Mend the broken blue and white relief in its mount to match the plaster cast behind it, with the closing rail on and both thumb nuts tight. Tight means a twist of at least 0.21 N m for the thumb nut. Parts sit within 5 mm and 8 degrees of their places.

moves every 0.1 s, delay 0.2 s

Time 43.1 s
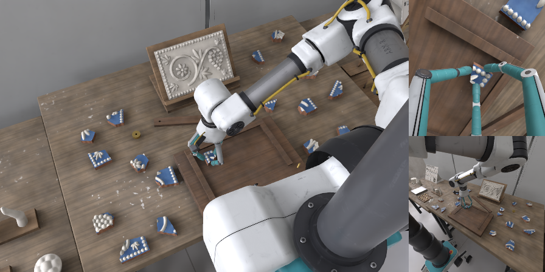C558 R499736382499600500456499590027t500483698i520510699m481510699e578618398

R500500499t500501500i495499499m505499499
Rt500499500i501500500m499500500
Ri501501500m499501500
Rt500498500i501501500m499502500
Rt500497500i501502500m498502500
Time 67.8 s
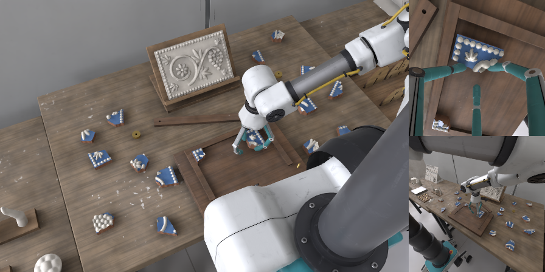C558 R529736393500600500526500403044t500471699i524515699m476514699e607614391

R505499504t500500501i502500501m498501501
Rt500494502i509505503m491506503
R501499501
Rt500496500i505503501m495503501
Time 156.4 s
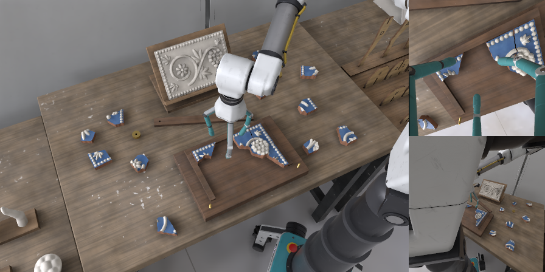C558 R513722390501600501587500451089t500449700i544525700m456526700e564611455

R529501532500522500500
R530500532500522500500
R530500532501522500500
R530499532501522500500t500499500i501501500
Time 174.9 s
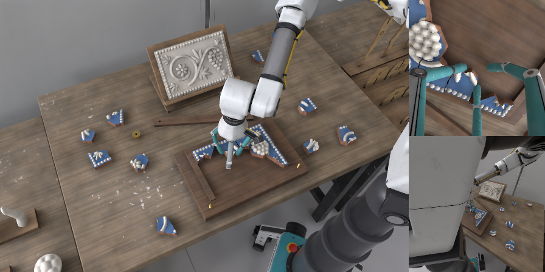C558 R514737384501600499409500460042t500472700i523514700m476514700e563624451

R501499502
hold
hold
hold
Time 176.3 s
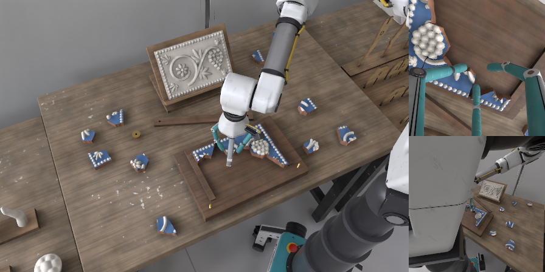C558 R514731384500600499408500460045t500471700i525515700m474514699e564622452

R500478498t500492500i507504500m493505500
R500486499t500486500i512507500m489507500
hold
Ri505503500m495503500
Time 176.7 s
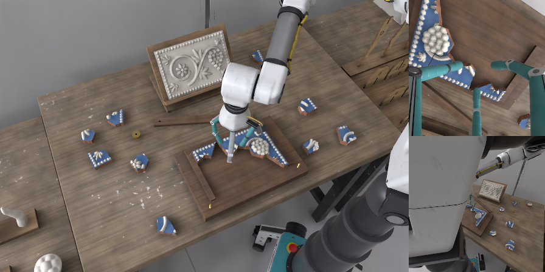C558 R514723383500600499408500460064t500461700i533519700m467519700e564617453

Rt500499500
hold
R501499499
R503499501501501500500
R506499506501502500500
R515499518500504500500
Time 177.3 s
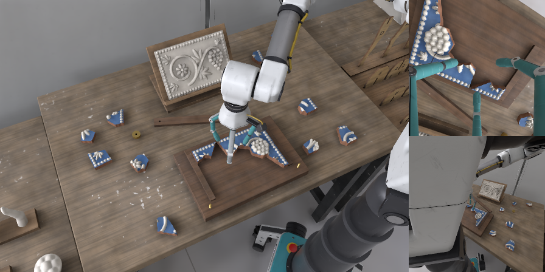C558 R514722384501600499408500460080t500453700i540523700m460523700e564616453

R524500532500506500500e538493522
R533499543500508500500
R537498547500510500500
R539498548500510500500
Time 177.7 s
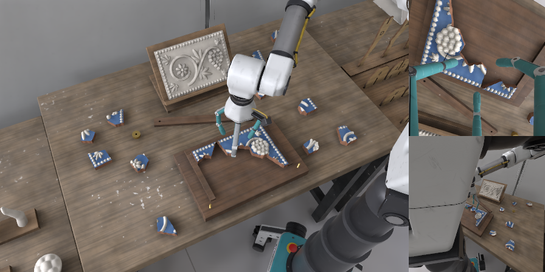C558 R519722391501600500406500465080t500453700i540523700m460523700e570615457

R539499549500511500500t500499500i501500500m499501500e564489520
R538499550501510500500
R537499550501510500500
R536499551501510500500
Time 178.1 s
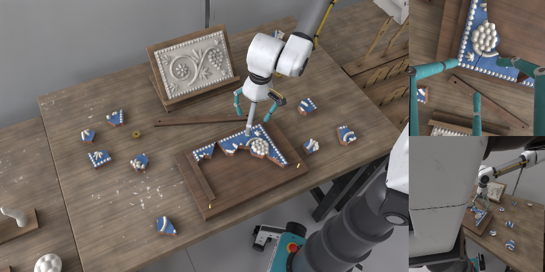C558 R532722409500600499403500477080t500453700i540523700m460523700e590612466

R537499552500511500500
R537499552500511500500e561485500
R537499551500510500500
R538500550501510500500
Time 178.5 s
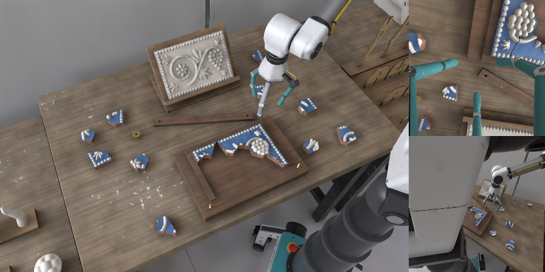C558 R545722427500600499401500489081t500453700i541523700m459524699e612608469

R539501550501510499500t500499500i501501500m499500500
R540501550501510499500
R538500551500510500500
R532500553500511500500
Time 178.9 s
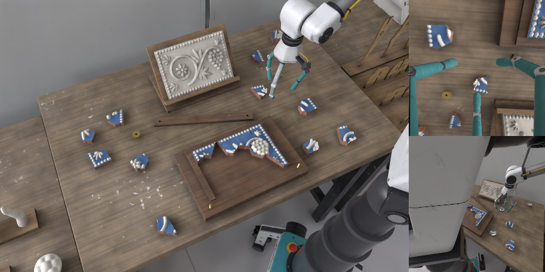C558 R558723445500600499400500502082t500452700i541524700m459524699e632603468

R525500555501511500500
R515500558501511500500
R507501560501510500500
R502502561500511500500
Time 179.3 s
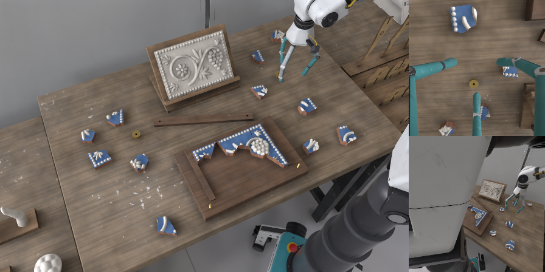C558 R568723464500600499401500514083t500452700i542524700m459524699e645600465

R500502561500511500500
R499502562501511500500
R499501562501511500500
R500500563501511500500
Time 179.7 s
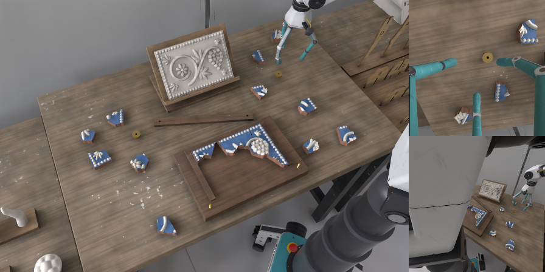C558 R569724486500600499404500527083t500452700i542524700m459524699e644600465

R501500563501511500500
R502502563501511500500e464505508
R501505560501511500500
R498510555501511500500
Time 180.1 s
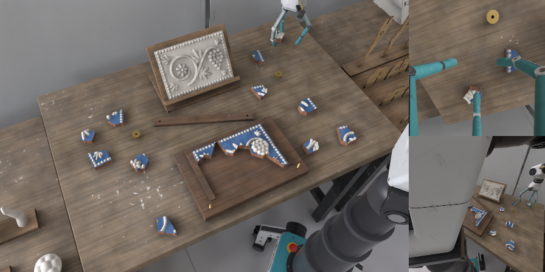C558 R568725509500600499408500540083t500452700i542524700m459524699e637602467

R496515547501510499500
R496513533501508499500
R498508518
R500502506
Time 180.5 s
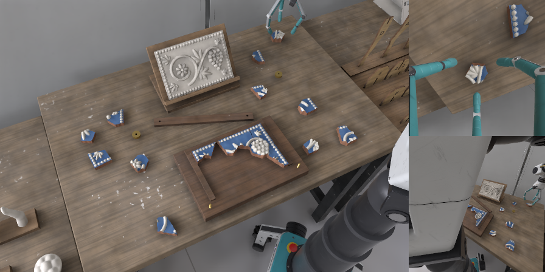C558 R567730528500600498414501551083t500452700i542524700m459524699e622605469

R501499500
hold
hold
hold
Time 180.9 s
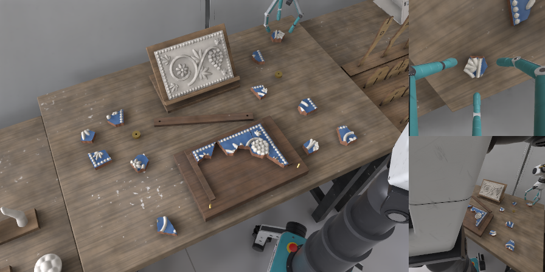C558 R567732531500600499415501553083t500452700i542524700m459524699e616608469

hold
hold
R501497497
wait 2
R501497497
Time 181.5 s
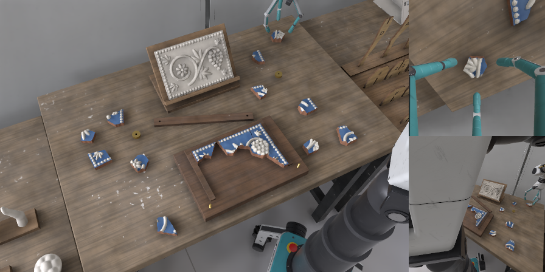C558 R566732531500600499415501553083t500452700i542524700m459524699e616608469

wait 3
R501499498t500501500i499500500m501500500
R501502498501501501500t500503500i498499500m502499500
R502508498t500505500i496497500m504498500
R502513498t500505500i496497500m504497500
